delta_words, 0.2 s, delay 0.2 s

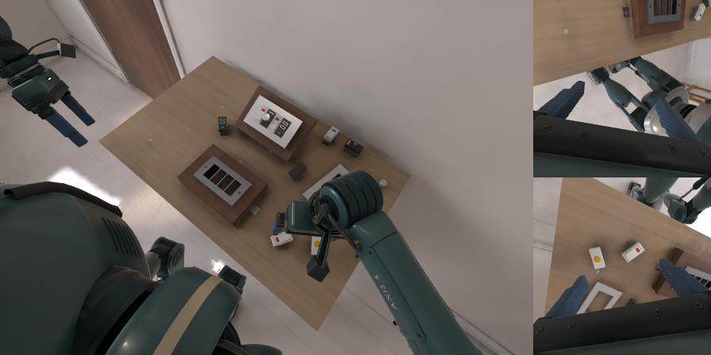R 90 504 122, -12 99 3, -99 -12 6, 110. L -394 458 338, 38 87 -32, 39 -47 -80, 110. Base. Camera 647, 2 90 44, 100 -2 0

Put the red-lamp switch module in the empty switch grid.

R left 23 down 24 away 8 tipaway 1 ccw 11 tipright 3 L right 0 B500500500
